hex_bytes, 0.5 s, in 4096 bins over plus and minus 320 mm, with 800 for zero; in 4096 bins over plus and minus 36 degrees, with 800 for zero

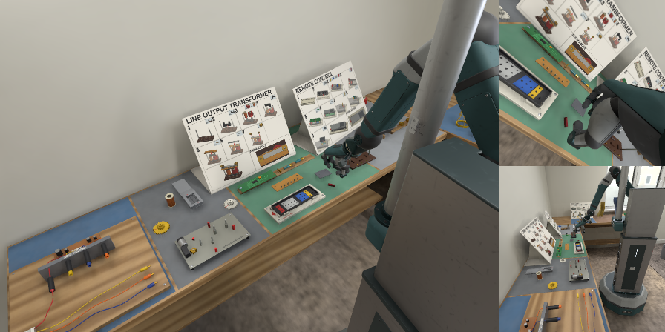R 256 697 842, 6 100 3, -49 0 87, 18, tips 17 24 106, 17 70 108, 7 44 74. Base. Camera 785, -4 61 79, 100 6 0

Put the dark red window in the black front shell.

802802800800800800CE5800800800800800800800800800BD488DBB7
